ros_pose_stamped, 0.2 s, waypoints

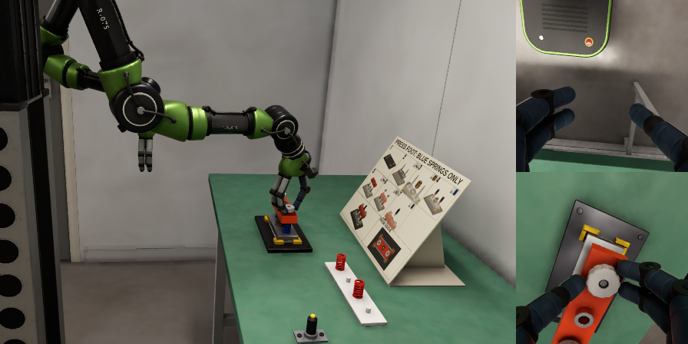R 576 -70 909, -5 -2 -100, -87 -49 5, 29, tips 0 -24 145, 12 23 146, -12 22 146. L 183 241 922, 0 -5 -100, 1 100 -5, 50, tips 0 34 145, 12 -33 147, -12 -33 147. Base. Camera 296 -1201 1366, 16 94 -30, 99 -14 7
right_pose: {position: {x: 0.5755, y: -0.0702, z: 0.9087}, orientation: {x: 0.863, y: -0.504, z: -0.014, w: 0.022}}
right_gripper: {position: 0.0293}
right_thumb: {thumb_x: 0.0000, thumb_y: -0.0241, thumb_z: 0.1449}
right_index: {index_x: 0.0115, index_y: 0.0225, index_z: 0.1462}
right_middle: {middle_x: -0.0115, middle_y: 0.0220, middle_z: 0.1459}
left_pose: {position: {x: 0.1831, y: 0.2411, z: 0.9219}, orientation: {x: 0.004, y: 1.000, z: -0.024, w: 0.000}}
left_gripper: {position: 0.0495}
left_thumb: {thumb_x: 0.0000, thumb_y: 0.0338, thumb_z: 0.1453}
left_index: {index_x: 0.0115, index_y: -0.0328, index_z: 0.1469}
left_middle: {middle_x: -0.0115, middle_y: -0.0328, middle_z: 0.1467}
base: {forward: 0.0000, left: 0.0000, turn_left: 0.000}

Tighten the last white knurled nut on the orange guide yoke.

right_pose: {position: {x: 0.5757, y: -0.0703, z: 0.9089}, orientation: {x: 0.864, y: -0.503, z: -0.013, w: 0.021}}
right_gripper: {position: 0.0362}
right_thumb: {thumb_x: 0.0000, thumb_y: -0.0276, thumb_z: 0.1449}
right_index: {index_x: 0.0115, index_y: 0.0261, index_z: 0.1462}
right_middle: {middle_x: -0.0115, middle_y: 0.0260, middle_z: 0.1459}
left_pose: {position: {x: 0.1832, y: 0.2414, z: 0.9219}, orientation: {x: 0.004, y: 1.000, z: -0.024, w: 0.001}}
left_thumb: {thumb_x: 0.0000, thumb_y: 0.0340, thumb_z: 0.1453}
left_index: {index_x: 0.0115, index_y: -0.0323, index_z: 0.1469}
left_middle: {middle_x: -0.0115, middle_y: -0.0324, middle_z: 0.1467}
base: {forward: -0.0001, left: -0.0006, turn_left: 0.000}
